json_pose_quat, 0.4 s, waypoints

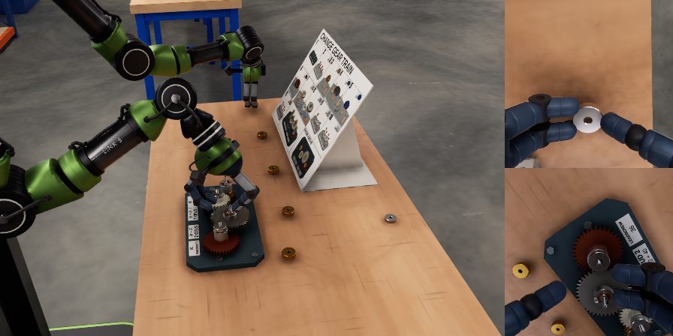R 480 -164 111, 3 -3 -100, -89 45 -4, 37, tips 0 -27 129, 12 27 130, -12 27 130. L 604 513 13, 0 0 -100, 24 97 0, 18, tips 0 18 128, 12 -16 131, -12 -17 131. Base. Camera 469 -949 698, 7 84 -53, 99 -10 -2
{"right": {"position": [0.480, -0.164, 0.111], "rotation": [0.003, -0.523, 0.852, -0.022], "gripper": 0.037, "thumb": [0.000, -0.027, 0.129], "index": [0.012, 0.027, 0.130], "middle": [-0.012, 0.027, 0.130]}, "left": {"position": [0.604, 0.513, 0.013], "rotation": [0.000, -0.118, -0.993, 0.001], "gripper": 0.018, "thumb": [0.000, 0.018, 0.128], "index": [0.012, -0.016, 0.131], "middle": [-0.012, -0.017, 0.131]}, "base": [0.000, 0.000, 0.000]}

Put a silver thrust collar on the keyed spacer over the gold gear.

{"right": {"position": [0.638, -0.225, 0.117], "rotation": [-0.001, -0.523, 0.852, -0.006], "thumb": [0.000, -0.028, 0.129]}, "left": {"position": [0.571, 0.358, 0.034], "rotation": [0.001, -0.325, -0.946, -0.001], "gripper": 0.003, "thumb": [0.000, 0.015, 0.127], "index": [0.012, -0.013, 0.129], "middle": [-0.012, -0.014, 0.129]}}
